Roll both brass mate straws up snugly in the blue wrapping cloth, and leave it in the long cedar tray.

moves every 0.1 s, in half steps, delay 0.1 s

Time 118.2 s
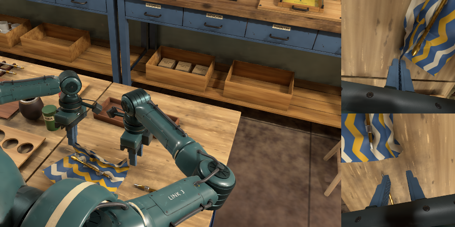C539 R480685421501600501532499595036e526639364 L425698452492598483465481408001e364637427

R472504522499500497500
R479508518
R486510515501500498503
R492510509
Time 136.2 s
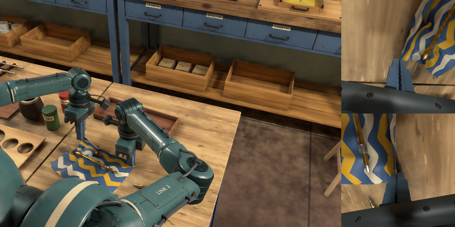C539 R476699430503600501532498595002e516643371 L430701462493598483465481408001e376636426

L504502509
R501498503 L503502507
hold
R502500501 L499500502
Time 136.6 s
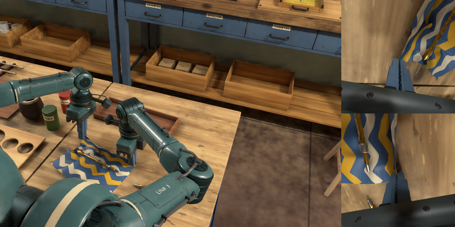C539 R477699430503600501532498595002e516643371 L431702464492598482465481408001e378636426

hold
hold
L500500500
R501500498
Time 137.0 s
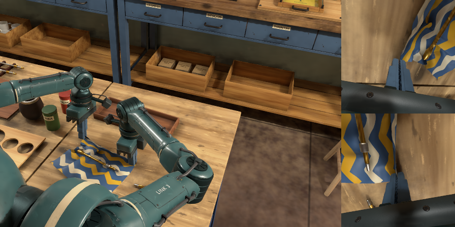C539 R477699430503600501532498595002e516643371 L431702464493598483465481408001e378636426

R504500498
hold
R504500498
R504500498
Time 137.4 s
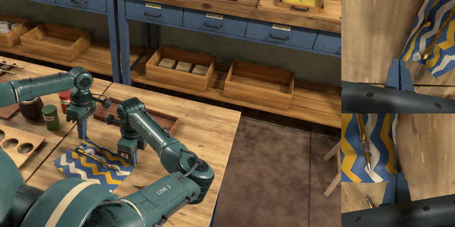C539 R477699430503600501532498595002e516643371 L431702464492598483465481408001e378636426

R504500498
R504500498
R504500498
R504500498
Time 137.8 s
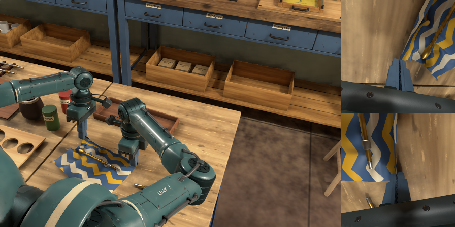C539 R478699430503600501532498595002e517643370 L431702464493598483465481408001e378636426

R503500499
R503500499
R504500498
R506500499
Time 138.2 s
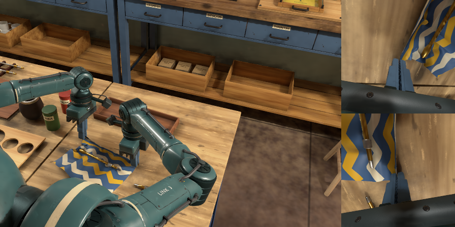C539 R479699429503600501532498595002e517643370 L431702464493598483465481408001e378636426

R506500499
hold
R504500498
R504500498
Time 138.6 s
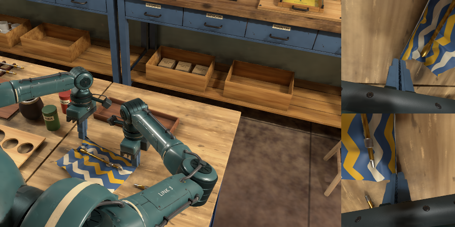C539 R480699429503600501532498595002e518643370 L431702464493598483465481408001e378636426

R507500497
R507500497
hold
R504500498
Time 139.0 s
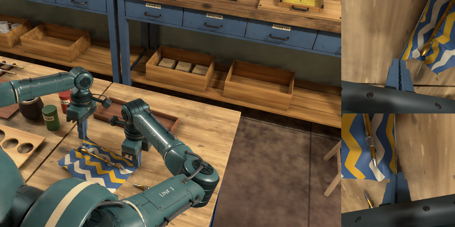C539 R481699429503600501532498595002e519643369 L431702464493598483465481408001e378636426

R506500499
R507500497
R507500497
R499500502 L500500500
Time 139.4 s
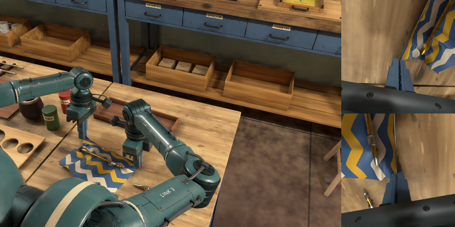C539 R481699428503600501532498595002e519643369 L431702464493598482465481408001e378636426

hold
hold
R501500498
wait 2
R499500502
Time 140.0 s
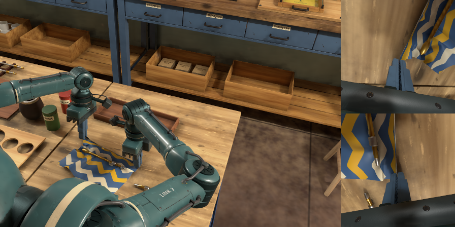C539 R481699429503600501532498595002e519643369 L431702464493598483465481408001e379636426

R498500503
R496500502
R496502502500498500507
hold
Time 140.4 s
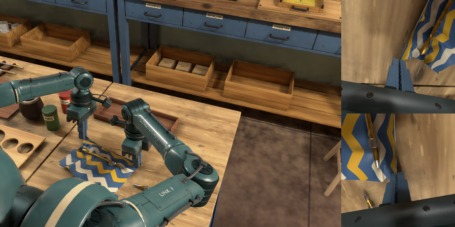C539 R481699429503600501532498595002e518643369 L431702464493598483465481408001e379636426

hold
R500498500500500500497
hold
R500500500500500500506
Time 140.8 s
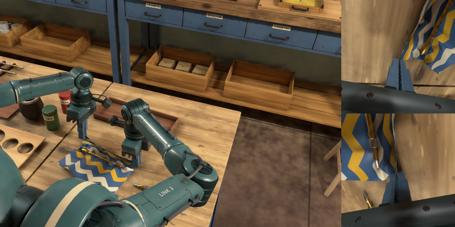C539 R481699429503600501531498595002e518643369 L431702464492598483465481408001e378636426

hold
hold
R500500500500500500504
hold
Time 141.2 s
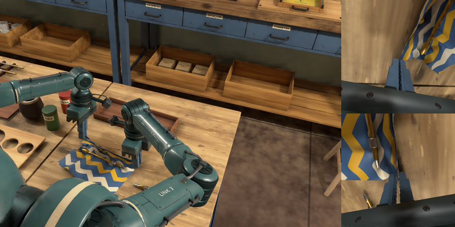C539 R481699429503600501531498595011e518643369 L431702464492598483465481408001e378636426

R499500502500500500505
hold
R500498500500500500505
hold
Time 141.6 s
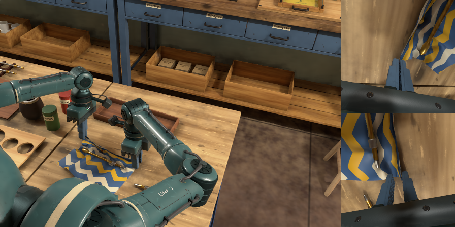C539 R480699429503600501531499595021e518643369 L431702464492598483465481408001e379636426

R500498500500500500503
R500490500
R500478500
R498472499
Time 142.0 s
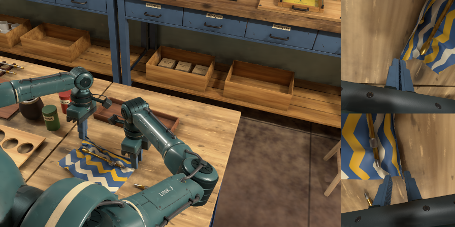C539 R480698429503600501531499595025e518643369 L431702464492598483465481408001e379636426

R498472499500500500505
R498474499
R500474500
R497478498
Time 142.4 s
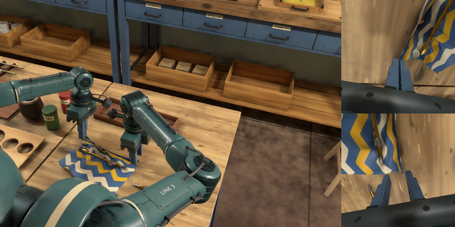C539 R480692429503600501531498595030e519641370 L431702464492598483465481408001e379636426

R491480499500500500503
R487482499
R482482498
R478484498
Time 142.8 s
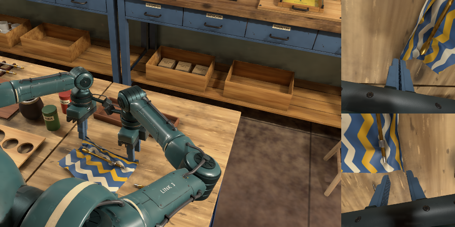C539 R478688429503600501531498595033e519639370 L431702464492598483465481408001e379636426

R473486497500500500504
R472488496
R470488495
R469492497
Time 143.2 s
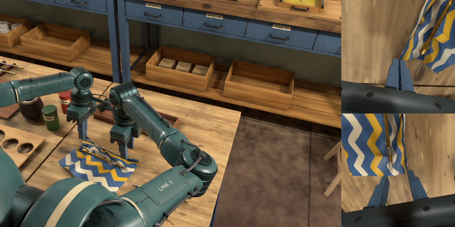C539 R473685428503600501531498595037e517638372 L431702464492598483465481408001e379636426

R468494499500500500503
R471498498
R474498496
R486500496
